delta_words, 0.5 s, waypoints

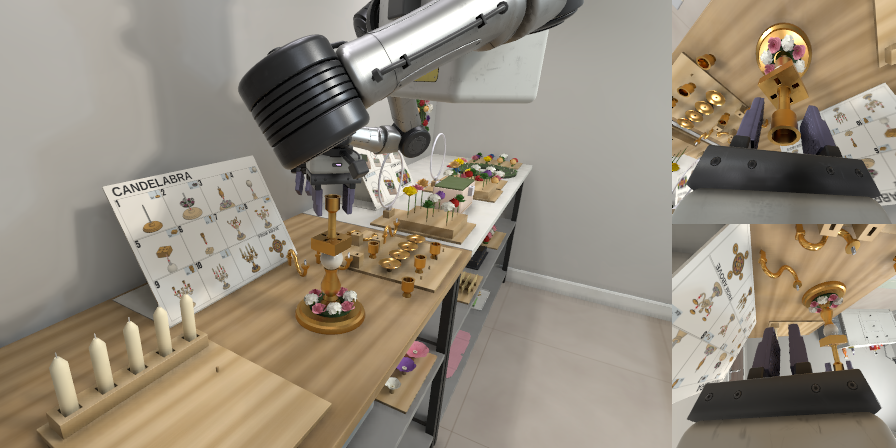R -76 272 1002, -10 82 -56, 98 0 -19, 15. L -1 233 735, 0 100 0, -97 0 -24, 47. Base. Camera 473, 1 34 94, 100 -2 0

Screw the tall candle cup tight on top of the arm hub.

R near 1 L right 0 tipaway 0 close 4 B500500500
